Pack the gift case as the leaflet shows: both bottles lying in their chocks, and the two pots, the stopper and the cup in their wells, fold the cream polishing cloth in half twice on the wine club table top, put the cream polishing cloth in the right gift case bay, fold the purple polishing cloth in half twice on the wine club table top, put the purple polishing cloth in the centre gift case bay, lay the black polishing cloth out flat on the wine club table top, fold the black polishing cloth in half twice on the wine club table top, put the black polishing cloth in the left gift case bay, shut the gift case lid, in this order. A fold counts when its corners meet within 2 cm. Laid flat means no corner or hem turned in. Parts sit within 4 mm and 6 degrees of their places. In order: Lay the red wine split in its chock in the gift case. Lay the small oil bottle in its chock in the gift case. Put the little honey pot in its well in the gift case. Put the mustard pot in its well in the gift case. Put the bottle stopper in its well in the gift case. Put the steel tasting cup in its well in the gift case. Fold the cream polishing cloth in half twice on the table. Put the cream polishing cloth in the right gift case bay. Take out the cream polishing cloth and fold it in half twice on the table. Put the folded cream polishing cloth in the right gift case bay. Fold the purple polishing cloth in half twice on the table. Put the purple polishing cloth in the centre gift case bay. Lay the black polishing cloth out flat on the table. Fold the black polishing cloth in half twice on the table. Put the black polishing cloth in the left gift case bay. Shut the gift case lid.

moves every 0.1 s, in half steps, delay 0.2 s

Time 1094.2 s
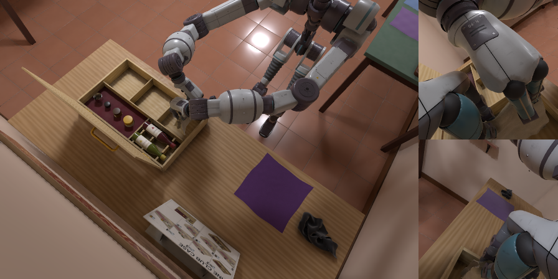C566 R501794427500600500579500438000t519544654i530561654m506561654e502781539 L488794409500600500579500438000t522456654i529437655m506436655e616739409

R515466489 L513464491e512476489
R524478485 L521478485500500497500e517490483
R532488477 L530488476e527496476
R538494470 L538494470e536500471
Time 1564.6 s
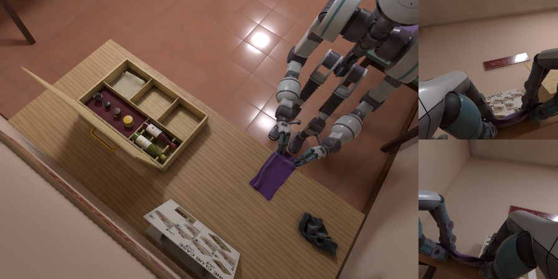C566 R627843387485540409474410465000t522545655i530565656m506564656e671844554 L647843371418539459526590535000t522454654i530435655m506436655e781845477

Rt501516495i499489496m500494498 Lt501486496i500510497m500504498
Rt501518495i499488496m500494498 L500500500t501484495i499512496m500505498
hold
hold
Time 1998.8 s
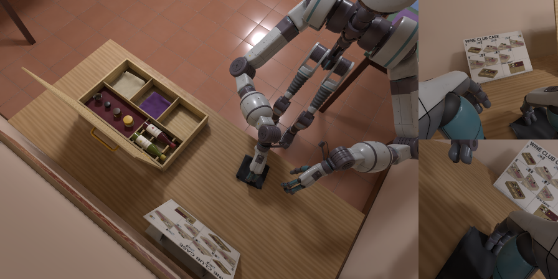C566 R585839354500600499461499408058t522519653i530598655m506598655e569805490 L619809336456589513559517579070t522487653i530397655m506397655e769790376

R510506500502474499500i501499499m499500500
R508506501502474499500
R507506503502474499500
R508506504502474499500t499499500
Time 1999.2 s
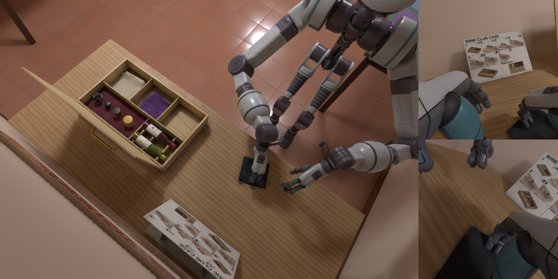C566 R587839354499600499478499402059t522519653i530598655m506598655e566803491 L619809337456589513558517579070t522487653i530397655m506397655e769790376

R510506503502474499500
R511506505500472497500m500501500
R511506505500472497500i499500500
R509506506502474499500t499499500
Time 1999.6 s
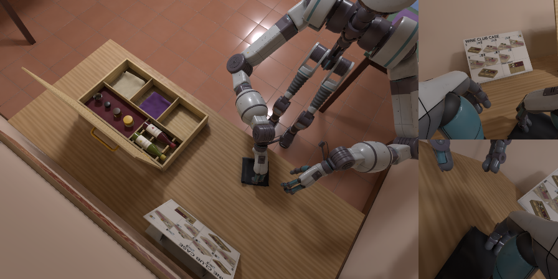C566 R588840354499600500496500400058t522519653i530597654m505597655e564801491 L619809336456589513559517579070t522487653i530397655m506397655e769790376

R507506507500474500500
R509506509500474500500
R509506509502474499500m501500500
R509506509502474499500i500500501
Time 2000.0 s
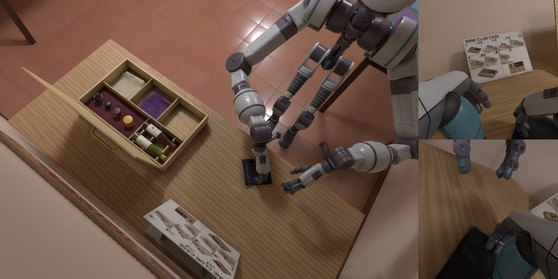C566 R591840355500600499515500401058t521519653i529597654m505597654e562799492 L619809336456589513558517579070t522487653i530397655m506397655e769790376

R510506510502474499500
R510506510502474499500i501500501
R508508511502474499500i501500500
R509508513502472499500
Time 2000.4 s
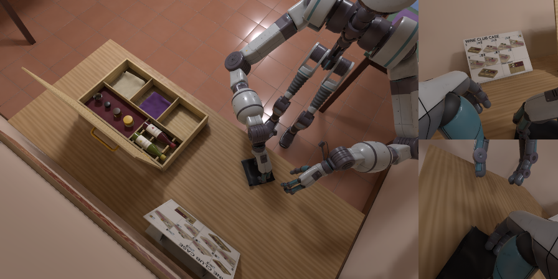C566 R592840357500600499532499405058t521519653i529597655m506597654e561797492 L619809336456589513559517579070t522487653i530397655m506397655e769790376

R509506513503472500500
R511506512503474500500t501499501
R511506512502474499500m499500500
R510506515502474499500
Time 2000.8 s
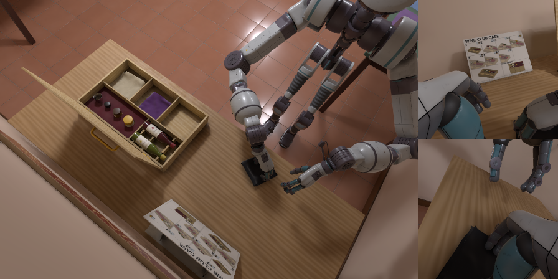C566 R594840359500600499549499413059t521519653i530598655m506597654e560796491 L619809337456589513558517579070t522487653i530397655m506397655e769790376

R509508516503474500500
R510508515503474500500
R510506515502472499500
R510506517502472499500t502499499
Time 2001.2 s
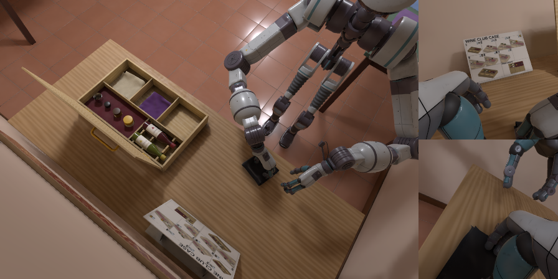C566 R596840362500600500564500423058t521519654i530597655m505597654e560795490 L619809336456589513558517579070t522487653i530397655m506397655e769790376

R509506516502474499500i501499499m501500500
R508506514500480500500
R505506514
R505504514503496500500t501500500
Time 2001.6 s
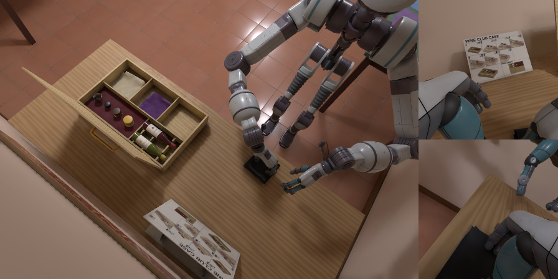C566 R598840364500600500577500436059t521518653i530597655m506597654e560794489 L619809336456589513559517579070t522487653i530397655m506397655e769790376

R505504514
R506506515i500501501
R506506515m499500501
R507506517i499501501
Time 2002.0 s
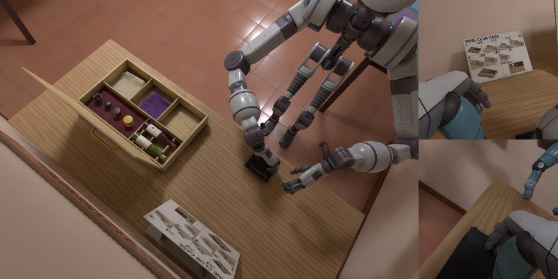C566 R600840367500600500580500440058t522518653i531597654m506597654e559794489 L619809336456589513559517579070t522487653i530397655m506397655e769790376

R507506517
R507506517t500501501m500501500
R507506517
R507506517
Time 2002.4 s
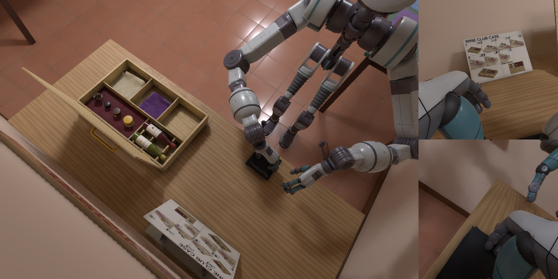C566 R601840370500600500580500440059t522518653i529598655m505597655e559795492 L619809336456589513559517579070t522487653i530397655m506397655e769790376

R506506515i501499500
R505506514m501500500
R504506512t500499500
R504506509t500499499
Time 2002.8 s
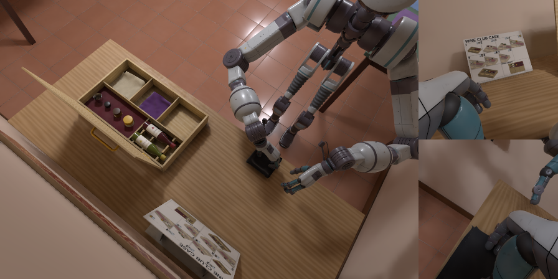C566 R602839373500600500580500440058t521519654i529598655m505598655e558796495 L619809336456589513559517579070t522487653i530397655m506397655e769790376

R503506508
R502506506
hold
R500506503
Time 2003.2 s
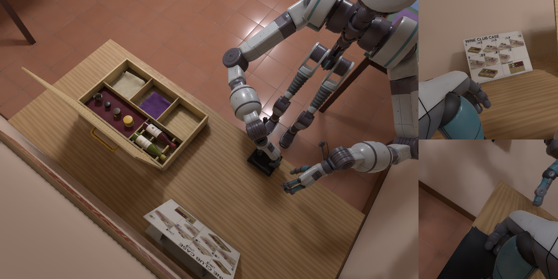C566 R603840374500600500580500440058t521519653i530597655m506598654e558796496 L619809336456589513559517579070t522487653i530397655m506397655e769790376

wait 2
R501506504m500499500
R502506506
R504506509t501500501
R506506513m499500500
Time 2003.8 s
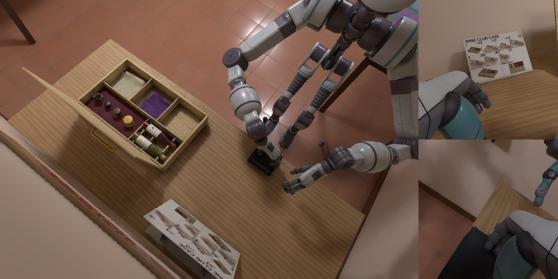C566 R603840375500600500580500440059t521518653i530597655m506598654e558796497 L619809336456589513559517579070t522487653i530397655m506397655e769790376

R509506516500498500500t501501501i500500499
R511506519
R511506519
R511506519i500501500
